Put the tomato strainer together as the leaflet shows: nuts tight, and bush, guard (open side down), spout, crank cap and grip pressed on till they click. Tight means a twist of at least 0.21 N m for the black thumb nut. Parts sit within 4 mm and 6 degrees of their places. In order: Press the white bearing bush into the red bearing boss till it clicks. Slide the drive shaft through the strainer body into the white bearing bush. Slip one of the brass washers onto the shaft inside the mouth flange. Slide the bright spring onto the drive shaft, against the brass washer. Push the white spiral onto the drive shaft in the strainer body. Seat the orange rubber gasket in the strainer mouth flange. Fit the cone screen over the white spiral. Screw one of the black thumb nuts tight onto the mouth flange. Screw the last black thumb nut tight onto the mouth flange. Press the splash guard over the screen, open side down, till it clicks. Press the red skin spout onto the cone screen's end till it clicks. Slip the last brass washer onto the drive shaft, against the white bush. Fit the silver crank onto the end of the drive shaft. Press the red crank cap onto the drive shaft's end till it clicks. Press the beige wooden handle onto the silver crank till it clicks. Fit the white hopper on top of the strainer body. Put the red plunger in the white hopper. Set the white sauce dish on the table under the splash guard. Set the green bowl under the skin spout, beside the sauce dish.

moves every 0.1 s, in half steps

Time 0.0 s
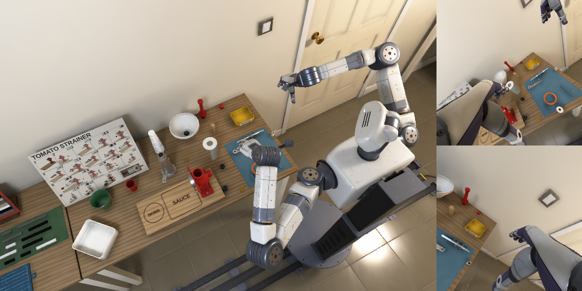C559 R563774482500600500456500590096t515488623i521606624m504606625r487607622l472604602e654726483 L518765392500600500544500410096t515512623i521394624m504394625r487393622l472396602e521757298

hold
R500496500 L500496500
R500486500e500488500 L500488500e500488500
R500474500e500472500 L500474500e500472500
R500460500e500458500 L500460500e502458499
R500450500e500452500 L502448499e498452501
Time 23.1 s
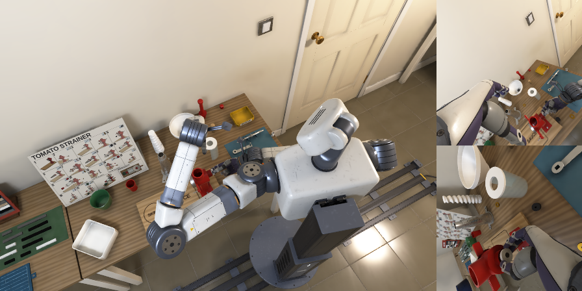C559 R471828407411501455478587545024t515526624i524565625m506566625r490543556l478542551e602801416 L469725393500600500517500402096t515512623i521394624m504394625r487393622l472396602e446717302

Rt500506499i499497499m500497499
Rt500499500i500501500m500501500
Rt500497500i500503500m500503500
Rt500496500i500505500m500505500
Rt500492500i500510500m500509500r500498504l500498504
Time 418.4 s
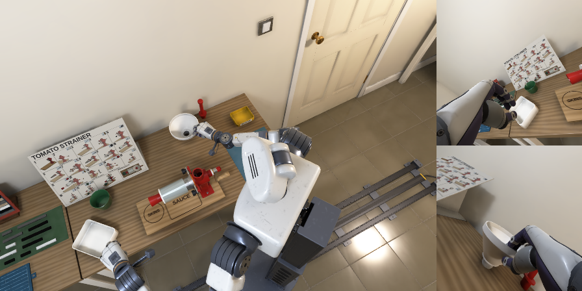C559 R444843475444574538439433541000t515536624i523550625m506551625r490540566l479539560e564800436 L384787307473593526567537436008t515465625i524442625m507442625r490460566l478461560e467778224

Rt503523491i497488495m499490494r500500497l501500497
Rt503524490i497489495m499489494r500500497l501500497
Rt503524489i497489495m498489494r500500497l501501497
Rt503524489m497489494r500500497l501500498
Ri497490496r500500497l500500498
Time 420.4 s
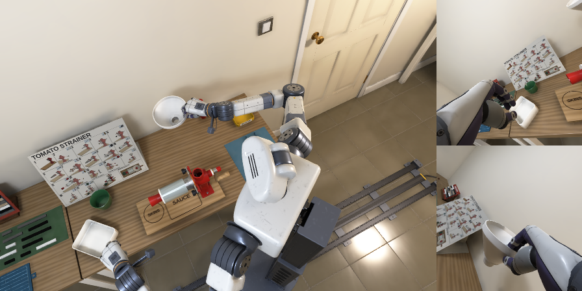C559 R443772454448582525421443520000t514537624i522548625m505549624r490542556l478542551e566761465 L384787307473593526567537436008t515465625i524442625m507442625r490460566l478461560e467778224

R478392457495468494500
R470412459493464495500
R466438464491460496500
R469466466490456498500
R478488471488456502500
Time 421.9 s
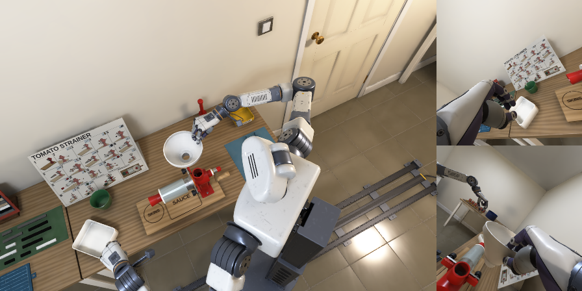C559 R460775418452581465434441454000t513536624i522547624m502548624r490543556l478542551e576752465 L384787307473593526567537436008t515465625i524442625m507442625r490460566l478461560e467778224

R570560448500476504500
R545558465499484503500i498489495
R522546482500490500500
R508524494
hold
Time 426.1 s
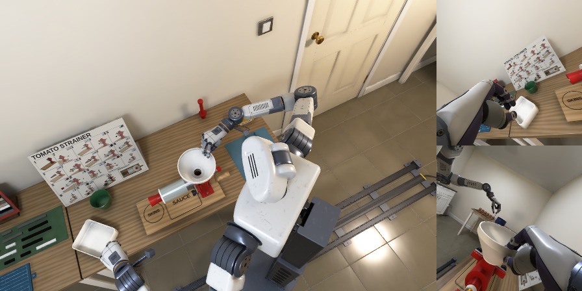C559 R467793412458578453437438453000t512537624i524546624m506549625r490543556l478542551e580762461 L384787307473593526567537436008t515465625i524442625m507442625r490460566l478461560e467778224

R496502500497500495500
R493504504494500492500t509526488m499491495
R490506507493500490500
R490506507493500490500
R496506505
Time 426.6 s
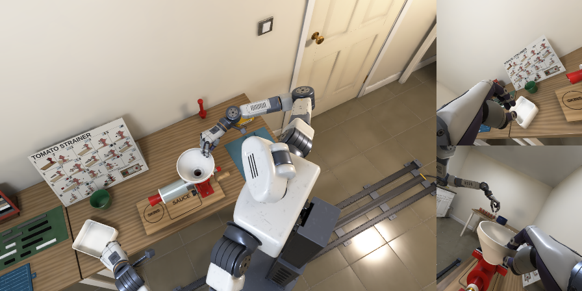C559 R465794413463578450433440456000t513537623i524546624m507549625r490543556l478542551e577762461 L384787307473593526567537436008t515465625i524442625m507442625r490460566l478461560e467778224

hold
hold
Rt510526488i495488493
hold
hold
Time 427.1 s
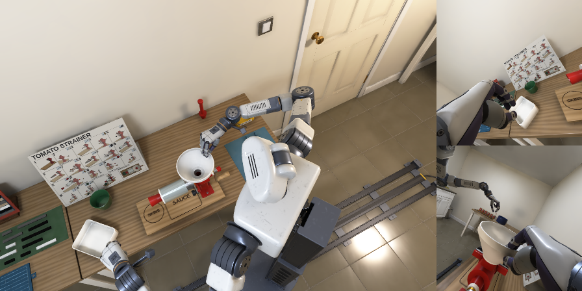C559 R465795413463578450433440456000t513538623i522547624m507550625r490543556l478542551e577763461 L384787307473593526567537436008t515465625i524442625m507442625r490460566l478461560e467778224

Rt507519493i498491496m498494497
R500502500t502505498i500497499m499498499
Rt500498500i500501500m500501500
Rt500497500i500504500m501503500
Rt501495500i501507500m501506500
Rt502482501i501524501m501520500r500498504l500500503
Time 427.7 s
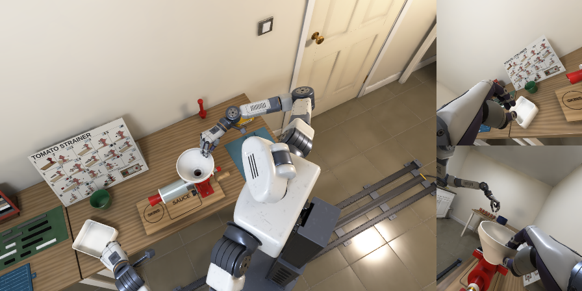C559 R465795413463578449433440456003t513534623i523551624m508553625r490543556l478542551e577763461 L384787307473593526567537436008t515465625i524442625m507442625r490460566l478461560e467778224

Rt502480500i501524501m499524499r500499504l500499504
Rt501486501i500519501m499520500r500500505l501497506
Ri500509500m499509500r500499505l500498503
Rr500499505
Rr500499503l500500502
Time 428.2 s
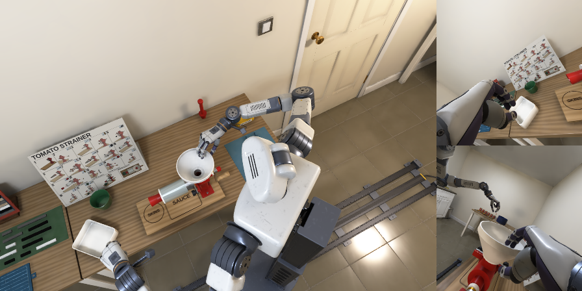C559 R465795413463578449433440456047t514515625i524577625m507578625r490541564l478540556e577763461 L384787307473593526567537436008t515465625i524442625m507442625r490460566l478461560e467778224

Rr500500502
hold
Rl501500501
R502494504
R510474515499500498500
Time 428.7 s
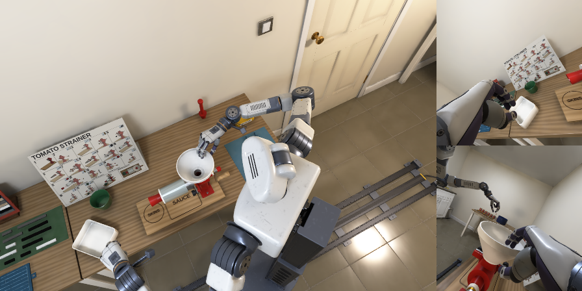C559 R466794414463578449433440456047t514515625i524577625m507578625r490541566l479540559e577763461 L384787307473593526567537436008t515465625i524442625m507442625r490460566l478461560e467778224

R513456534500504496500i499501500l500499501
R507452562499512485500
R494462584500522473500i500501500
R476486598498530465500
R464510600498536461500
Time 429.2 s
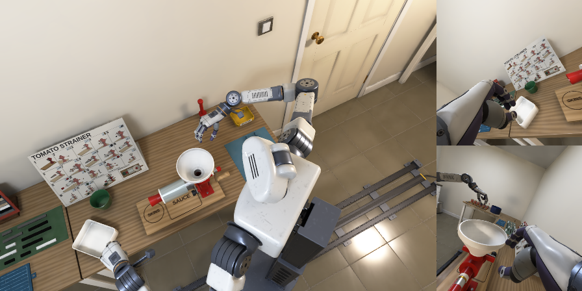C559 R465787432471584454417454469047t514515625i524578625m507578625r490541566l478539560e579753464 L384787307473593526567537436008t515465625i524442625m507442625r490460566l478461560e467778224

R457522601499540460500
R458524605502544461500m499501500
R458526610504548464500e457488513
R461530612508552467500
R467528614509554470500
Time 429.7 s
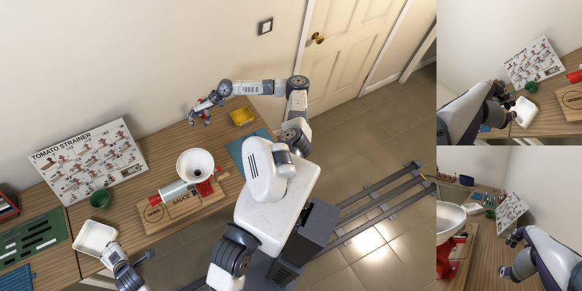C559 R455794459483592464402483505048t514515625i524578625m506579625r490541566l478539560e570751467 L384787307473593526567537436008t515465625i524442625m507442625r490460566l478461560e467778224

R472524611512556476500i500501500
R478518606515556481500
R484516596517556485500
R492516585516556487500
R496514579517558489500t501499499
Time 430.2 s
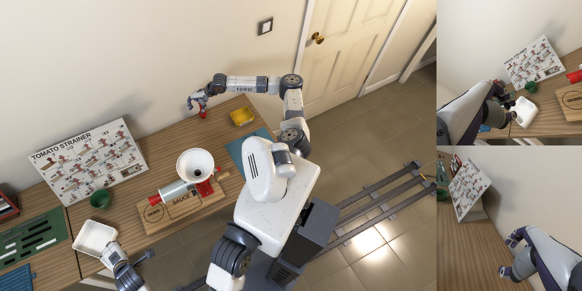C559 R451798484484597483413495549048t514515625i524579625m506579625r490541566l478539560e563750468 L384787307473593526567537436008t515465625i524442625m507442625r490460566l478461560e467778224

R498516575514560488500
R496516570511562490500t500499500
R496520567508568489500
R495524565506572490500m500501500e438514498
R495526561503572489500
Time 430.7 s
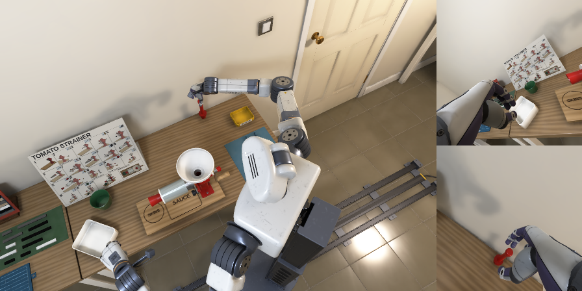C559 R451803502488599497452496588050t515514625i524579625m506579625r490541566l478539560e553753468 L384787307473593526567537436008t515465625i524442625m507442625r490460566l478461560e467778224

R495528556501572488500
R498530553499572489500
R497532551498572488500
R496532549498570488500
R496536545496568488500
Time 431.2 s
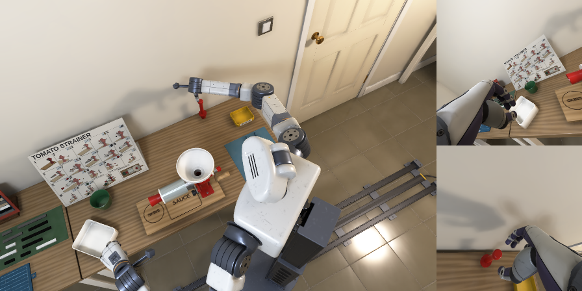C559 R450809515496600501511500599050t515514625i524579625m506579625r490541566l478539560e532757464 L384787307473593526567537436008t515465625i524442625m507442625r490460566l478461560e467778224

R498544535497554490500
R500546522498536492500
R501532511500518496500
R502514504
hold
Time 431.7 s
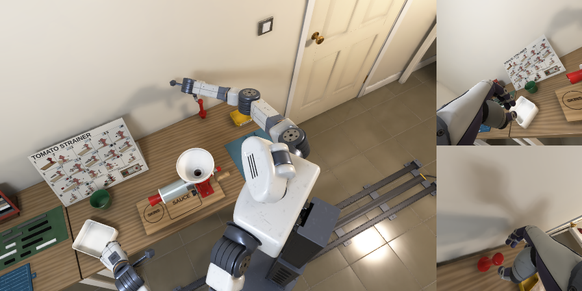C559 R451816520500600500533500595050t515514625i524579625m506579625r490541566l478539560e517758458 L384787307473593526567537436008t515465625i524442625m507442625r490460566l478461560e467778224

hold
R499504498
R497520499
R497538499
R499548498
